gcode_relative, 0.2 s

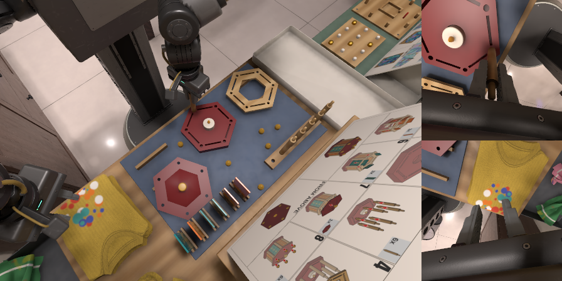R 441 -380 240, 0 0 -100, 57 -82 0, 31. L 346 14 113, 0 0 -100, -98 -18 0, 15. Base. Camera 666 -186 703, -28 23 -93, 67 74 -1

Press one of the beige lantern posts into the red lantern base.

T2 G91 G1 X0.1 Y0.2 Z2.0 A0.0 B0.0 C0.0 S0.2
M100 (base) -0.1 0.0 0.0
